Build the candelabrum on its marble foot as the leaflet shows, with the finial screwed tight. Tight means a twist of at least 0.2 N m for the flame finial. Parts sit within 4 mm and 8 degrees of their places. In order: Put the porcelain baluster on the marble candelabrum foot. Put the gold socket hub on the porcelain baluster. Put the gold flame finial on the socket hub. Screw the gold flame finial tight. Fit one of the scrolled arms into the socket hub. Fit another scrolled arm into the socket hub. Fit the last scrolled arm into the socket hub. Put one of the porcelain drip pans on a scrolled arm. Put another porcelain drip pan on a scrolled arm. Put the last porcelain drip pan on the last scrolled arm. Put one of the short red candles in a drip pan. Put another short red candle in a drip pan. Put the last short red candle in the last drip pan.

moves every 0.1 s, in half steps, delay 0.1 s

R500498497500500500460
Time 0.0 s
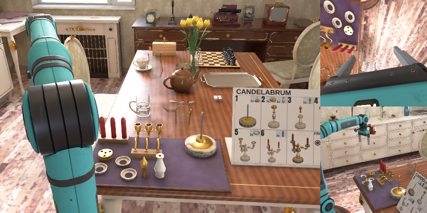C528 R406618489500600500407500464110

R513502494500500500460
R534508488500498500460
R565520478500496500468
R596530469500494500500
R621540460500490500500
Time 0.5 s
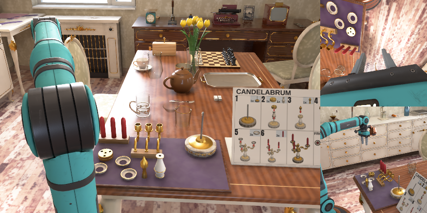C528 R412620487500600500407500463046

R635546456500488500500
R644548454500486500500
R648550453502484499500
R648550453502482499500
R648552453500482497500
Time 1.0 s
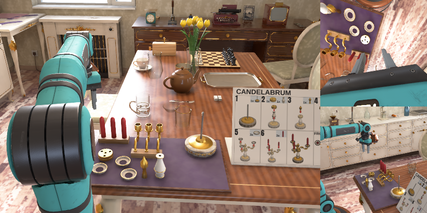C528 R440630479499600500411499455046

R645554456500482497500
R644554454500482497500
R644556454500482497500
R645556451500482497500
R644558454500484497500
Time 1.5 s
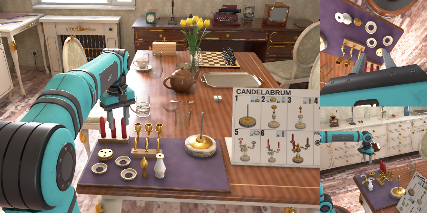C528 R469641470499600500417499444046

R644560454499484498500
R635560456499486498500
R621560460499488498500
R594554467500492497500
R565546478
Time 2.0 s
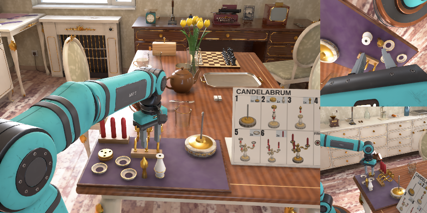C528 R496653461499600500423499436046

R537532486
R517518493
R508506497
R503500498
hold
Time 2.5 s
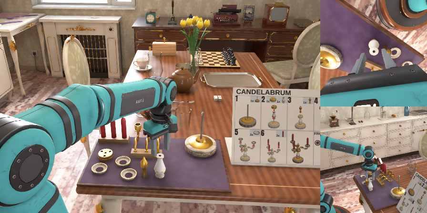C528 R502659459500600500424500435046

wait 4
R499496496
hold
hold
R499498498
hold
hold
R499504498
R499512498
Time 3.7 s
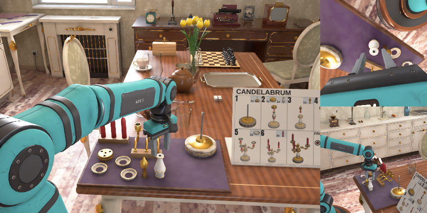C528 R502659459500600500424500435046

R499524498
R499532498
R499534498
R499530498
R498522497
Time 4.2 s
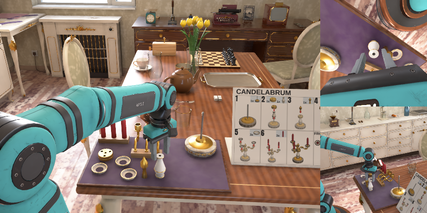C528 R502663459500600500424500435046

R499512498
hold
hold
hold
R500498497500500500460
R500498497500500500460
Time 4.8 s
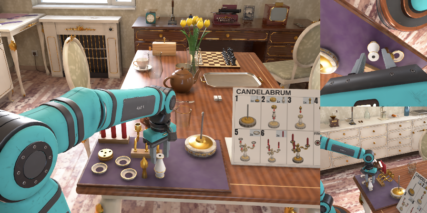C528 R502667459500600500424500435046

R499498498500500500460
R499498498500500500472
hold
R499488498
R499472498
R499442498
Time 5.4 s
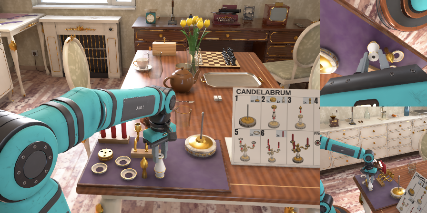C528 R502666459500600500424500435027

R503412500500498500500
R513388511500494500500
R527374525500490500500
R548376547500486500500
R565384564500482500500
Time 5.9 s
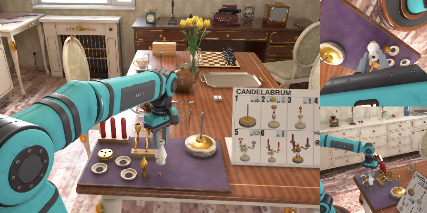C528 R504650460500600500426500433027

R580396578500478500500
R589408587500476500500
R596418594500476500500
R599428599500474500500
R601438600500476500500
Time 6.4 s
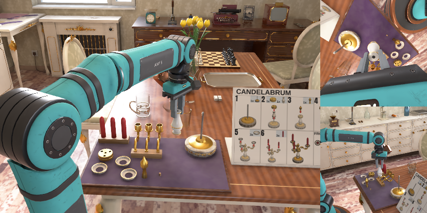C528 R519629476500600500437500423027

R598448600500476500500
R593464593502482499500
R582478581500486497500
R560496560500490497500
R539506538
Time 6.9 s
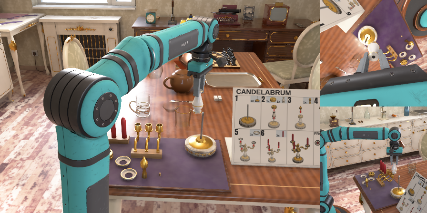C528 R539619496499600500449500414027

R520508518
R509504506
hold
hold
R499498498
